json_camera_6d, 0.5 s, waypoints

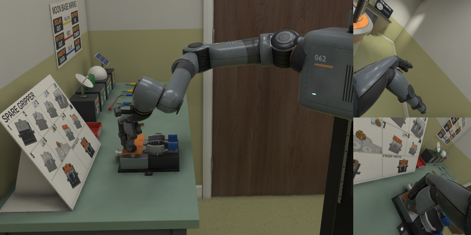R -144 88 1208, 1 94 33, -51 -28 81, 9, tips 24 36 121, 24 55 123, 6 69 126, -14 43 56. L 414 20 729, -97 20 13, 5 -37 93, 96, tips 17 13 122, 29 -106 123, 6 -107 125, -18 -107 121. Camera 1396, -2 -94 -34
{"right": {"position": [-0.144, 0.088, 1.208], "rotation": [-0.862, 0.175, -0.475, -0.506, -0.282, 0.815], "gripper": 0.009, "thumb": [0.024, 0.036, 0.121], "index": [0.024, 0.055, 0.123], "middle": [0.006, 0.069, 0.126], "ring": [-0.014, 0.043, 0.056]}, "left": {"position": [0.414, 0.020, 0.729], "rotation": [-0.231, -0.906, -0.355, 0.045, -0.375, 0.926], "gripper": 0.096, "thumb": [0.017, 0.013, 0.122], "index": [0.029, -0.106, 0.123], "middle": [0.006, -0.107, 0.125], "ring": [-0.018, -0.107, 0.121]}}

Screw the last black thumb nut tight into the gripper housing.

{"right": {"position": [-0.138, 0.016, 1.190], "rotation": [-0.867, 0.178, -0.466, -0.499, -0.287, 0.818], "gripper": 0.039, "thumb": [0.017, 0.020, 0.124], "index": [0.026, 0.075, 0.125], "middle": [0.006, 0.075, 0.125], "ring": [-0.013, 0.040, 0.066]}, "left": {"position": [0.418, 0.017, 0.731], "rotation": [-0.227, -0.908, -0.353, 0.048, -0.372, 0.927], "gripper": 0.096, "thumb": [0.017, 0.013, 0.122], "index": [0.029, -0.106, 0.124], "middle": [0.006, -0.107, 0.125], "ring": [-0.018, -0.107, 0.121]}}
